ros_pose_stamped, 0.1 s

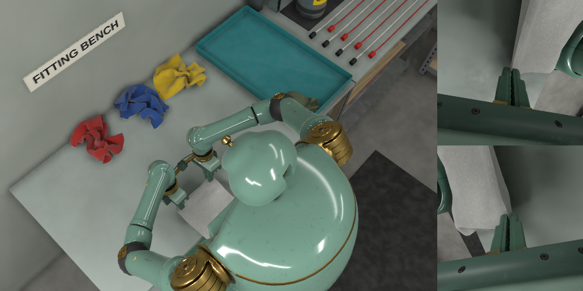R 389 -81 819, -26 7 -96, 97 -1 -26, 3. L 387 67 819, -26 -7 -96, -97 0 26, 2. Base. Camera -127 427 2330, 34 -36 -87, -73 -69 1
right_pose: {position: {x: 0.3893, y: -0.0814, z: 0.8187}, orientation: {x: -0.706, y: -0.695, z: 0.066, w: 0.117}}
right_gripper: {position: 0.0027}
left_pose: {position: {x: 0.3872, y: 0.0666, z: 0.8187}, orientation: {x: 0.703, y: -0.698, z: -0.069, w: 0.117}}
left_gripper: {position: 0.0020}
base: {forward: 0.0000, left: 0.0000, turn_left: 0.000}

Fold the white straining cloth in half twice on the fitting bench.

right_pose: {position: {x: 0.4160, y: -0.0809, z: 0.8092}, orientation: {x: -0.707, y: -0.697, z: 0.058, w: 0.109}}
right_gripper: {position: 0.0017}
left_pose: {position: {x: 0.4136, y: 0.0669, z: 0.8107}, orientation: {x: 0.703, y: -0.700, z: -0.061, w: 0.109}}
left_gripper: {position: 0.0011}
base: {forward: 0.0001, left: 0.0001, turn_left: 0.000}
